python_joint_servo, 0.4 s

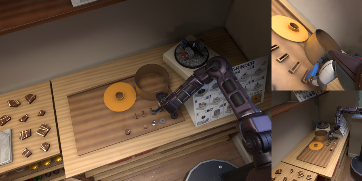R joints 15 94 -52 108 43 -70 123, 312 -530 77, -1 0 -100, 7 -100 0, 20, tips 13 16 104, 12 61 105, 6 36 58, -8 33 52, -17 33 47. Torso joints 702. Base. Camera 477 -66 1156, -5 -47 -88, -97 22 -7
arm.servo_j([0.257, 1.635, -0.907, 1.884, 0.743, -1.218, 2.155])
arm.gripper.move(0.020)
arm.move_thumb(0.013, 0.016, 0.104)
arm.move_index(0.012, 0.061, 0.105)
arm.move_middle(0.006, 0.036, 0.058)
arm.move_ring(-0.008, 0.033, 0.052)
arm.move_little(-0.017, 0.033, 0.047)
torso.move(0.702)
base.move(0.000, 0.000, 0.000)

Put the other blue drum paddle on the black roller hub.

arm.servo_j([0.286, 1.716, -0.877, 1.946, 0.820, -1.242, 2.123])
arm.gripper.move(0.005)
arm.move_thumb(0.014, 0.035, 0.100)
arm.move_index(0.015, 0.043, 0.100)
arm.move_middle(0.006, 0.036, 0.055)
arm.move_ring(-0.008, 0.033, 0.049)
arm.move_little(-0.018, 0.034, 0.044)
